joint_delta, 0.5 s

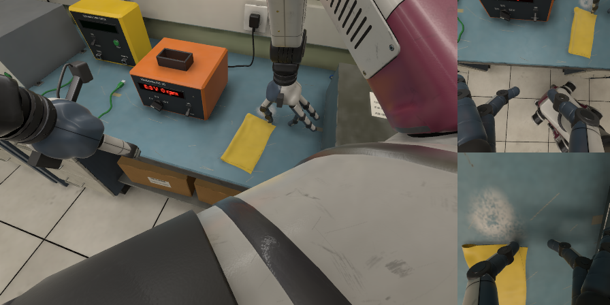R joints 125 -5 -26 104 -143 31 -89, 466 -390 23, -9 -9 -99, -72 -68 13, 45, tips 0 -33 145, 23 102 129, 0 30 147, -23 99 132. L joints 111 39 81 133 82 65 -39, 427 46 192, 30 -32 -90, -72 -69 1, 45, tips 0 32 145, 23 -103 129, 0 -31 147, -23 -100 131. Torso joints 233. Camera 124 -32 505, 52 -26 -82, -45 -89 0

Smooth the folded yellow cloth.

R500502499507499494496499t500501500i500500500m500501500r500504496 L500499500499500500500501t500501500i500500501m500499500r500497497
